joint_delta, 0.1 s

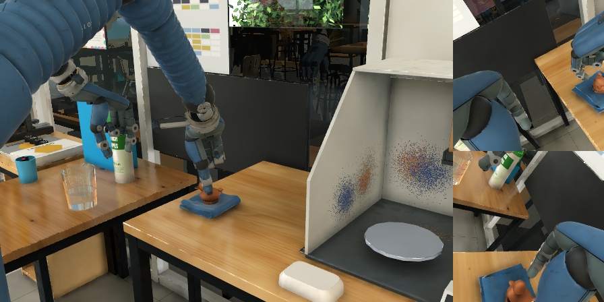R joints 122 -19 10 75 -127 11 102, 810 75 89, 12 -11 -99, 68 73 0, 39, tips 27 29 198, 27 120 200, 10 70 119, -18 64 106. L joints 145 22 4 114 44 8 -60, 689 330 173, 0 -11 -99, -100 0 0, 27, tips 26 -38 198, 28 -112 200, 11 -71 120, -18 -65 107. Torso joints 307. Camera -74 -804 585, 71 64 -31, 66 -75 -3

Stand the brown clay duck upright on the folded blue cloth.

R552505497540510522498499t500500500i500499500m500500500r500500500 L500501501500500501500499t500500500i500500500m500500500r500500500
